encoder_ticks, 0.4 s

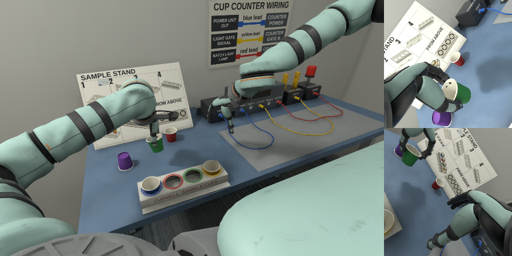R joints 123 56 -113 120 -138 58 -106, 505 -83 146, 5 -3 -100, 95 30 4, 79, tips 13 -7 104, 18 85 105, 3 85 106. L joints 71 52 -54 107 77 -90 79, 561 117 113, 0 0 -100, -97 26 0, 39, tips 12 -12 104, 18 -63 105, 4 -63 106. Torso joints 213. Base. Camera 53 185 444, 80 -31 -51, -38 -93 -4
3446,2683,763,3417,484,2705,838,79,13,-7,104,18,85,105,3,85,106,2857,2635,1437,3263,2921,1027,2949,39,12,-12,104,18,-63,105,4,-63,106,213,0,0,2048

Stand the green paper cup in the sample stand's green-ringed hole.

3444,2791,736,3422,529,2645,754,81,13,-8,104,18,86,105,3,87,106,2868,2619,1411,3344,2924,960,3065,24,13,-14,105,18,-61,105,4,-63,105,213,0,0,2048
